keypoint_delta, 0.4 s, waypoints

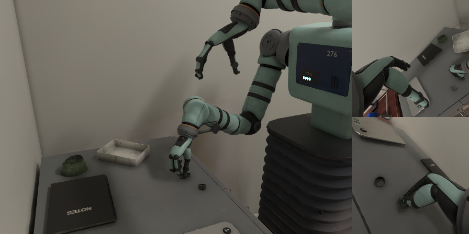R 19 445 726, 12 98 -14, -73 -1 -68, 0, tips 13 31 104, 14 45 105, 5 37 61. L 98 122 647, 0 100 0, 93 0 38, 81, tips 13 10 103, 18 -89 104, 3 -90 105. Camera 460, 0 34 94, 100 0 0

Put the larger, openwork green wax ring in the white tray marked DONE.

R500488499500501501500501501t500505498i500496499m500500496 L500500500
